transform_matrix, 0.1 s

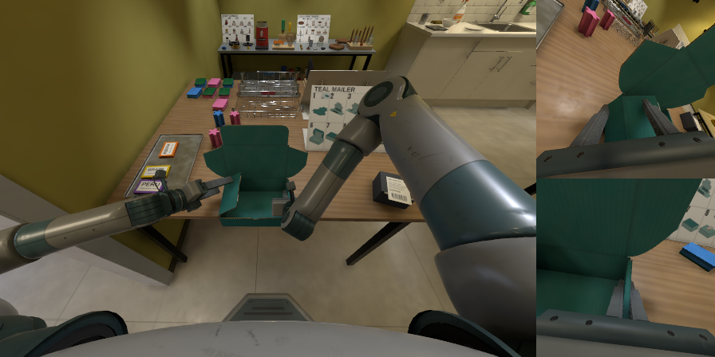R 542 -77 809, 79 0 -61, 0 -100 0, 9. L 536 170 871, 68 -53 -50, 0 -68 73, 77. Base. Head 0 50. Camera 131 2 1399, 64 0 -77, 0 -100 0
right matrix: 0.614 0.001 0.789 0.542 0.004 -1.000 -0.002 -0.077 0.789 0.004 -0.614 0.809; gripper: 0.009
left matrix: 0.732 0.002 0.681 0.536 0.499 -0.682 -0.535 0.170 0.463 0.731 -0.501 0.871; gripper: 0.077
base: 0.000 0.000 0.000
head: -0.001 0.873

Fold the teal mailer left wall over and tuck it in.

right matrix: 0.616 0.006 0.788 0.542 0.006 -1.000 0.003 -0.075 0.788 0.003 -0.616 0.807; gripper: 0.000
left matrix: 0.709 -0.002 0.705 0.536 0.499 -0.704 -0.505 0.160 0.497 0.710 -0.499 0.862; gripper: 0.080
